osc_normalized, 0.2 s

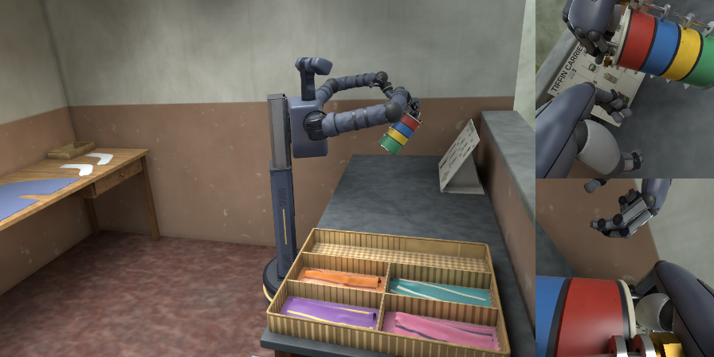R 617 97 1090, 53 5 -85, 25 95 21, 0, tips 14 72 110, 20 36 119, 6 32 114, -10 43 56, -23 42 51. L 540 242 1080, 0 0 -100, -57 82 0, 46, tips 15 -16 124, 23 -77 126, 6 -77 125, -10 -40 66, -22 -39 59. Base. Camera -105 -2141 1630, -4 94 -34, 100 1 -8

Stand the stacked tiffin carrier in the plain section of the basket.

[-0.008, -0.013, 0.008, 0.003, -0.080, -0.002, 1.00, 0.002, 0.018, -0.017, -0.002, -0.016, -0.007, -0.002, -0.017, -0.008, 0.000, 0.000, 0.000, 0.000, 0.000, 0.000, 0.000, 0.000, 0.000, 0.000, 0.000, 0.000, 0.04, 0.000, 0.000, 0.000, 0.000, 0.000, 0.000, 0.000, 0.000, 0.000, 0.000, 0.000, 0.000, 0.000, 0.000, 0.000, 0.000, 0.000, 0.000]
